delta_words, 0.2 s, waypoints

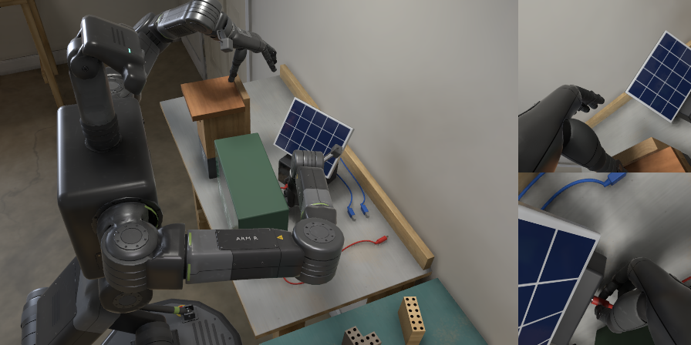R 85 1002 954, -41 52 75, 38 85 -38, 0, tips 14 37 123, 16 59 125, 6 45 63, -10 42 56, -22 41 51. L -18 733 1106, 4 99 10, -93 7 -36, 96, tips 15 12 123, 21 -106 124, 4 -106 125, -13 -107 122, -28 -104 102. Base. Camera 1049, 0 71 71, 100 0 0

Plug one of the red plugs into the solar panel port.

R right 1 up 2 away 2 tipaway 0t503518493i503481493m500500500r500501499l500501500 L right 0 B500500500
